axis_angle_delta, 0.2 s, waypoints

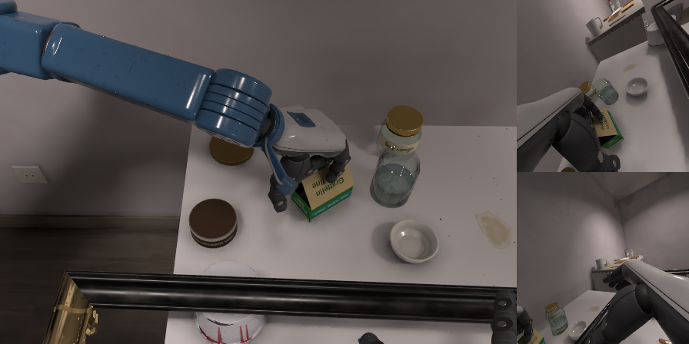R 660 -484 221, 66 53 -53, 75 -54 39, 136, tips 21 -15 175, 30 148 177, 6 149 178, -18 150 173, -40 147 146. L 772 -191 96, 0 0 -100, -98 19 0, 58, tips 21 -12 177, 21 -121 178, 9 -62 105, -14 -57 94, -30 -55 85. Camera 366 -483 790, 42 43 -80, 71 -70 0

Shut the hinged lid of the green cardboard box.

right position: 0.0 0.0 0.0
left position: 0.3 1.1 -1.6; rotation: 0.54 0.80 0.27 0.2; gripper: 5.9; thumb: 0.0 0.1 0.0; middle: 0.0 0.0 0.0; ring: 0.0 0.0 0.0; little: 0.0 0.0 -0.1
